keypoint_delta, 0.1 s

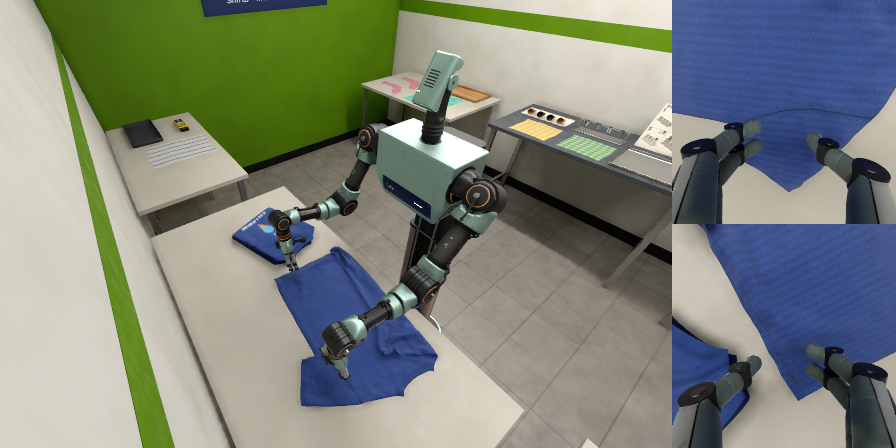R -189 1015 888, 15 99 -5, 16 -8 -98, 49, tips 0 -33 146, 12 32 147, -12 32 147. L -8 1016 444, -4 99 13, 59 13 -79, 48, tips 0 33 146, 12 -32 147, -12 -32 147. Base. Camera 1895, 0 67 75, 100 0 0

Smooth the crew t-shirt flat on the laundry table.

R491503484485501498497503510t500500500i500500500m500500500 L481505500488498490509502493t500499500i500501500m500501500 B500500500
